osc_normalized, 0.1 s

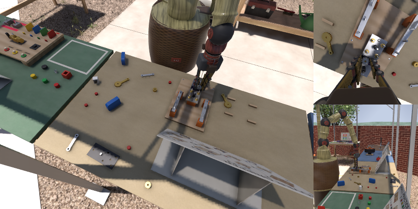R 432 111 919, 1 0 -100, 18 -98 0, 26. Base. Camera 950 -89 1501, -55 -1 -83, -7 100 4

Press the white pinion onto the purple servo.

[0.000, 0.000, 0.000, 0.000, 0.000, 0.000, 0.49, 0.000, 0.000, 0.000]
